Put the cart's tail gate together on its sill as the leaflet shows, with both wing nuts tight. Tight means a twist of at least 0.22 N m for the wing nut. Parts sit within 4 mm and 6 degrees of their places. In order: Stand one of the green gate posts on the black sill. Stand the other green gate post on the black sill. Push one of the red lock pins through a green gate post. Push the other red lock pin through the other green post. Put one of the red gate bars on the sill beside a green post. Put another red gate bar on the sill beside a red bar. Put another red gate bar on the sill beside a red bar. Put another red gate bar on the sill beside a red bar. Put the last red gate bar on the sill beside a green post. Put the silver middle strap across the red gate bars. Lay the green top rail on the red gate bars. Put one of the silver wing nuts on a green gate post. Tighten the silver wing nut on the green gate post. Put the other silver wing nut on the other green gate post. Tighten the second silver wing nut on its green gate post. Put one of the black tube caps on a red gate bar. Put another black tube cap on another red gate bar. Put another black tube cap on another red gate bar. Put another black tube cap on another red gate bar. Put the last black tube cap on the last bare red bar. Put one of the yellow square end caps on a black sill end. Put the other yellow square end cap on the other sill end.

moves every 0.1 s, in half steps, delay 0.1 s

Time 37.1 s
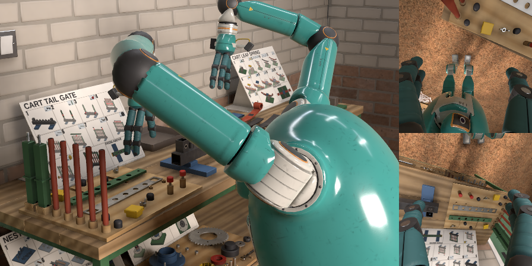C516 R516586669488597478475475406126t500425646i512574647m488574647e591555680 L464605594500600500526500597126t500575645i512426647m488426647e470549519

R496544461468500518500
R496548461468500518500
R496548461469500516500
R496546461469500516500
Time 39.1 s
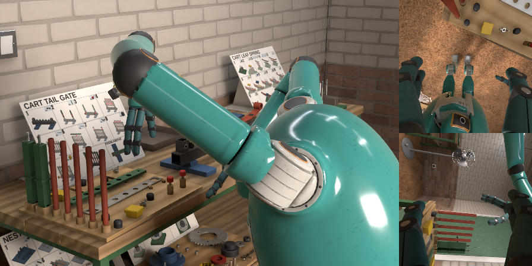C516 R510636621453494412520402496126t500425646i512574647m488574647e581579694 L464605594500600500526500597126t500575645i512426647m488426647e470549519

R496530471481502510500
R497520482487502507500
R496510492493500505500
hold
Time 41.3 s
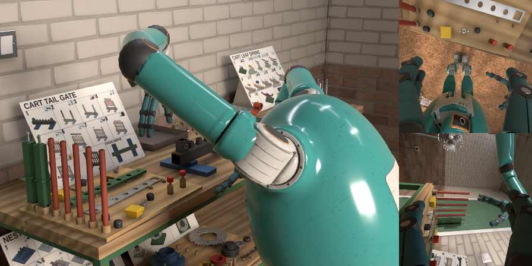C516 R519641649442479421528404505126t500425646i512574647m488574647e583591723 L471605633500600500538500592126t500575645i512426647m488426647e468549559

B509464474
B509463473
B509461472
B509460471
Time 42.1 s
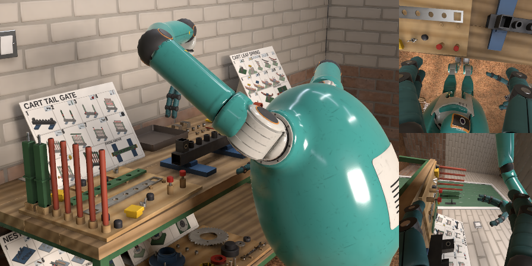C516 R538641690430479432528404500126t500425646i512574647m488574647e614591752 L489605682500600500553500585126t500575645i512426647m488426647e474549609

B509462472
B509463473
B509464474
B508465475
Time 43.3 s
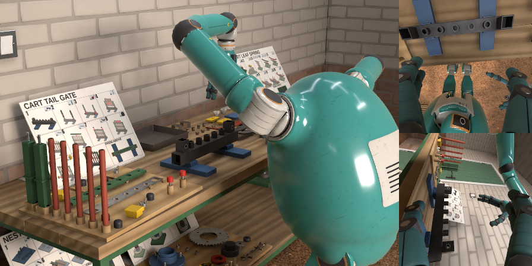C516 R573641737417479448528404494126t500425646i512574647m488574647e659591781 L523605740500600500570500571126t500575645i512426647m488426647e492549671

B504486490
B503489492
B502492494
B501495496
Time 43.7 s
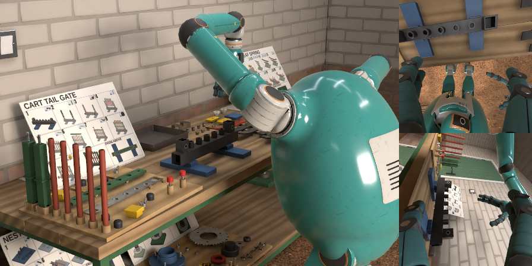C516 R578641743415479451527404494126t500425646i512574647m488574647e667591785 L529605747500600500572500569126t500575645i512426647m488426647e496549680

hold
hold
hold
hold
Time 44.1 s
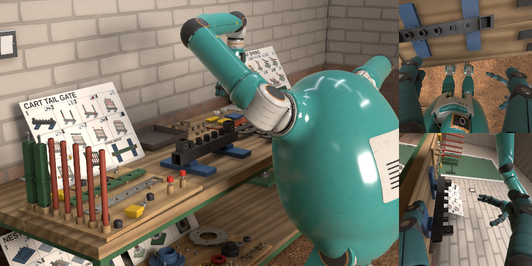C516 R580641744415479452527404493126t500425646i512574647m488574647e668591785 L530605749500600500573500569126t500575645i512426647m488426647e497549682

hold
L494498492t500498500i500501500m500501500
L482498480502500501500t500493503i500505502m500505502
L465498467505498504500t500497500i500503500m500503500
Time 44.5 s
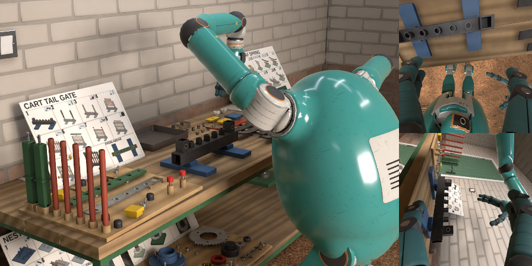C516 R580641744415479452527404493126t500425646i512574647m488574647e668591785 L530605748500600500573500569126t500575646i512426647m488426647e496549681

L450496454505496507500t500494502i500505502m500505502
L436492443505496507500t500484504i500513504m500513504
L428490436505498507500t500498499i500503499m500503499
L425490434506496508500i500500498m500500498e459494415
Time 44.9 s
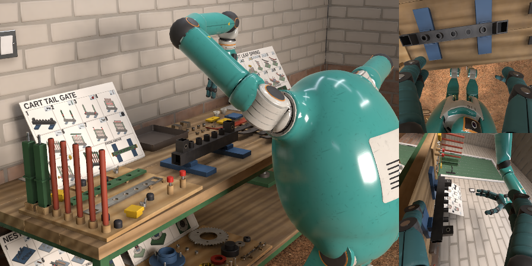C516 R580641744415479452527404493126t500425646i512574647m488574647e668591785 L519604739496600504571500570117t500566648i512432649m488432649e488548670

L426492432506496508500t500506496i500496497m500496497
L426492432506496508500t500500498i500501498m500501498
L423496430504496508500t500496499
L423494430504496508500t500494500i500504500m500504500e478512407
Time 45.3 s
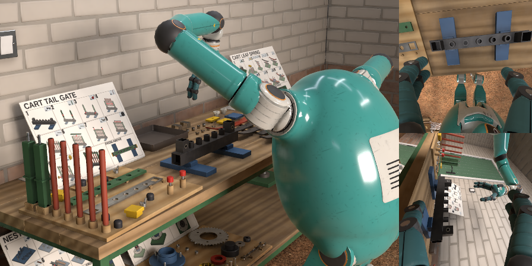C516 R580641744415479452527404493126t500425646i512574647m488574647e668591786 L503602724490599509569500572115t500567646i512434647m488434647e479548650

L425492431506496508500i500505500m500505500
L426490432506496508500i500505500m500505500
L427488435505496509500i500505500m500505500
L427492435505496509500t500498500i500505500m500505500
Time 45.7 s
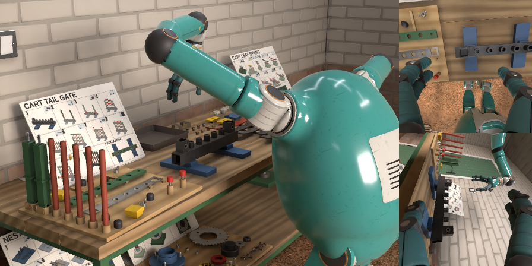C516 R580641744415479452527404493126t500425646i512574647m488574647e668591785 L486600709484598514567500574104t500561646i512440647m488440647e475552630

L428492436506496508500t500498500i500505500m500505500
L428492433506496508500t500497500i500504500m500504500
L427490431505496509500t500497500i500505500m500505500
L427488428505496509500t500496500
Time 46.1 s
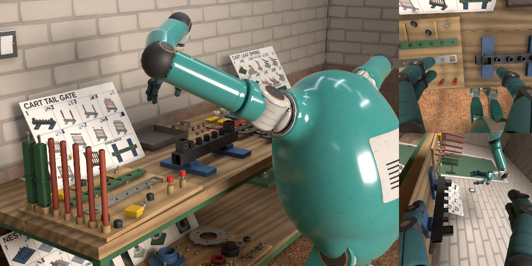C516 R580641744415479452527404493126t500425646i512574647m488574647e668591785 L470598695478596518565501576096t500559646i512445646m488445646e474559612

L426488429506496508500i500505500m500505500
L427492428506496508500t500496500
L429496429506496508500t500496500i500505500m500505500
L430494430506496508500t500496500
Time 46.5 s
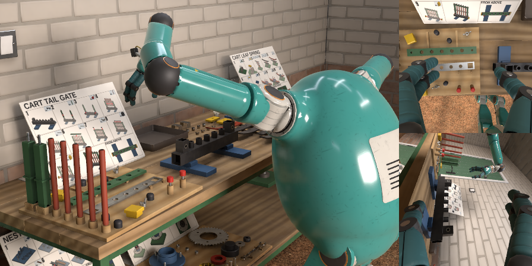C516 R580641744415479452527404493126t500425646i512574647m488574647e668591785 L454596679471593522563501578088t500555646i512450646m488450646e478566596

L429490432505496509500t500496500i500505500m500505500
L428492433505496509500t500496500
L425494434506496508500t500496500i500504500m500504500e517524467
L425494434506496508500t500496500
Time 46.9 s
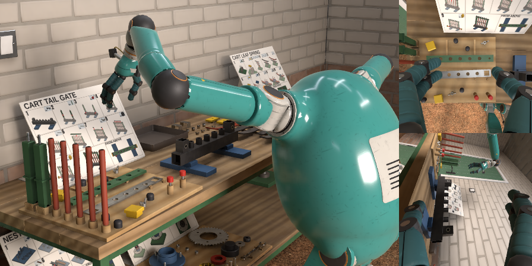C516 R580641744415479452527404493126t500425646i512574647m488574647e668591785 L438594664465590525560501580078t500550646i512455646m488455646e483571586

L429496435506496508500t500496500
L431502436504496508500t500496500
L433504443504498508500t500496500i500501500m500501500
L435508447503500505500i500504500m500504500
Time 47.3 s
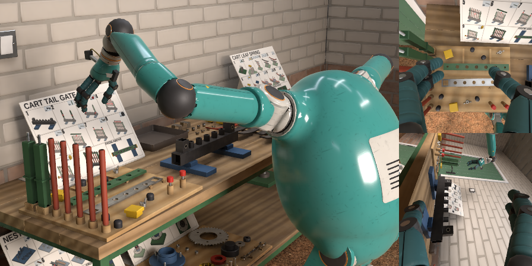C516 R580641744415479452527404493126t500425646i512574647m488574647e668591785 L422593650460587529558500581071t500546646i512457646m488457646e486576580

L436510448503500505500t500490499i500510499m500510499
L436510448503498505500t500497500i500503500m500503500
L439508448503498505500t500499500i500499500m500499500e496506502
L442508450502500504500t500503500
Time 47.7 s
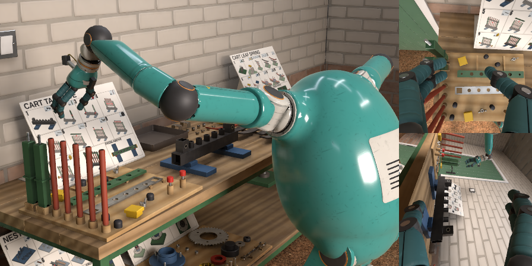C516 R580641744415479452527404493126t500425646i512574647m488574647e668591785 L408595638457585531558500581058t500538645i512463646m488463646e487576579

L443510453502500504500
L446510459502500504500
L455506466502500504500
L466504475502500504500
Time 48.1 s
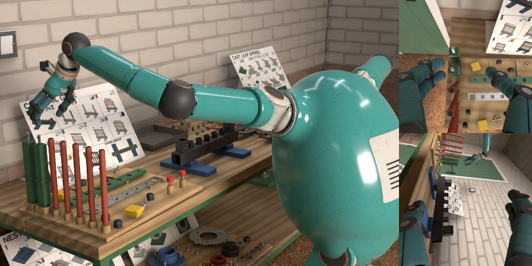C516 R580641744415479452527404493126t500425646i512574647m488574647e668591785 L395597628455583533558500581064t500541645i512460646m488460646e486576581

L480502484
L491502492
L497500497
hold
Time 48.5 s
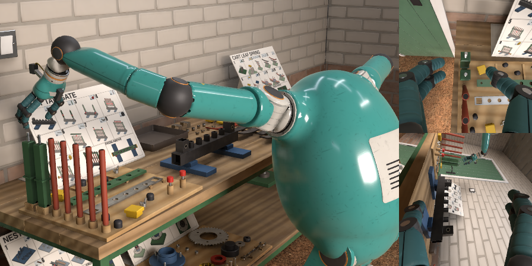C516 R580641744415479452527404493126t500425646i512574647m488574647e668591785 L390598624454582533558500581064t500541645i512460646m488460646e484575583

hold
L500508500500498500500t500497500i500502500m500502500
L500518500t500489499i500508500m500508500
L502530501500498500500t500498500i500502500m500502500
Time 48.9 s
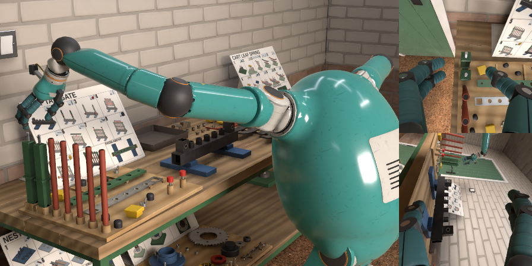C516 R580641744415479452527404493126t500425646i512574647m488574647e668591785 L390599624453582533558500582062t500540645i512461646m488461646e484575582

L503538503500498500500t500488498i500510499m500510499
L502548501500498500500t500499500i500503500m500503500
L501552498502496501500t500492499i500506499m500506499
L503552500t500500501i500502501m500502501e509516486
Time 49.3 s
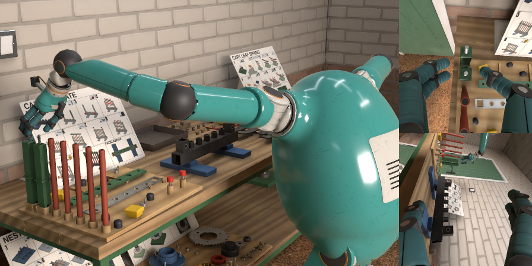C516 R580641744415479452527404493126t500425646i512574647m488574647e668591785 L390608624453582532556500583046t500531644i512468646m488468646e486576580

L503548500t500493499i500506499m500506499
L503538500t500502501i500500501m500500501
L503530500
L500522500
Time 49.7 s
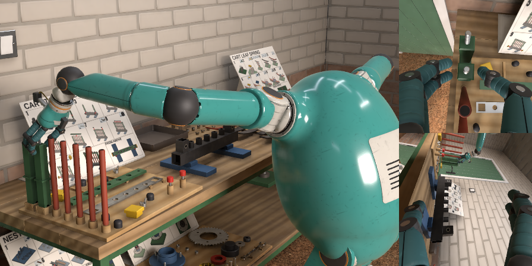C516 R580641744415479452527404493126t500425646i512574647m488574647e668591785 L391618624452582532555500583040t500529645i512471646m488471646e488579578

L500516500
hold
hold
hold
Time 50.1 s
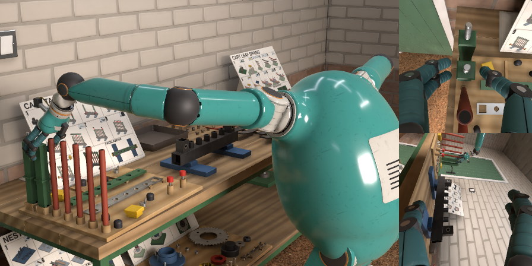C516 R580641744415479452527404493126t500425646i512574647m488574647e668591785 L391620624452582532556500583044t500531645i512470647m488470647e488579577

L500500500t500495500i500505500m500505500
hold
Lt500495500i500505500m500505500
Lt500495500i500505500m500505500
Lt500495500i500505500m500505500
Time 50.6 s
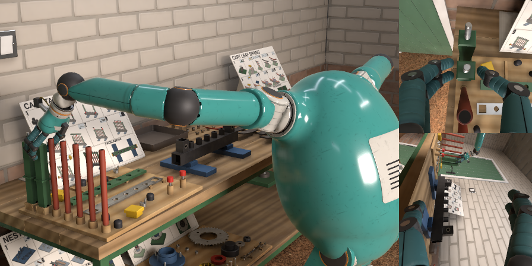C516 R580641744415479452527404493126t500425646i512574647m488574647e668591785 L391620624452582532556500583035t500526645i512474647m488474647e488579577

Lt500495500i500505500m500505500
Lt500495500i500505500m500505500
Lt500495500i500505500m500505500
Lt500495500i500505500m500505500
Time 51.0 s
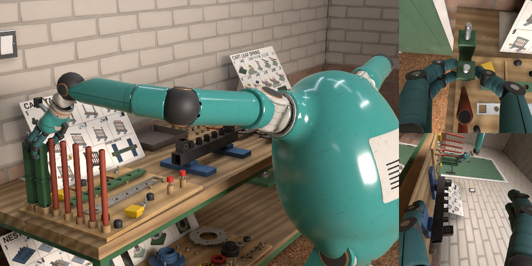C516 R580641744415479452527404493126t500425646i512574647m488574647e668591785 L391620624452582532556500583024t500521645i512480647m488480647e488579577

Lt500499500i500501500m500501500
Lt500487495i500510496m500510496
Lt500475488i500519492m500519492
Lt500468482i500526488m500526488
hold
Lm500526488
Lt500469483i500526488
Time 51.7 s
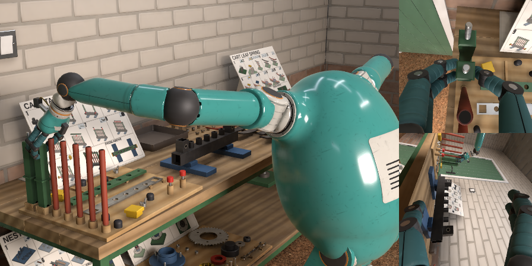C516 R580641744415479452527404493126t500425646i512574647m488574647e668591785 L391621624452582532556500583018t500518645i512482646m488482646e488579577

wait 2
L502496501
L503492500
L501486498
L501480498
L503472500
